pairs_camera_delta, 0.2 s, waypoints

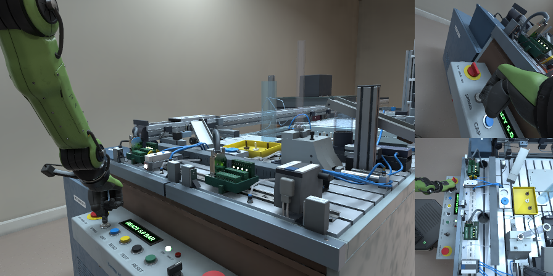R -262 209 719, 3 99 16, 7 -16 98, 0, tips 21 45 80, 18 47 124, 6 44 75, -10 40 66. Camera 980, -3 -99 -15

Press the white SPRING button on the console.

position x=+0 y=+2 z=+0 rotation rx=-0.1 ry=+0.0 rz=+0.0 thumb thumb_x=+0 thumb_y=+0 thumb_z=+0 index index_x=-1 index_y=+0 index_z=+0 middle middle_x=+0 middle_y=+0 middle_z=+0 ring ring_x=+0 ring_y=+0 ring_z=+0
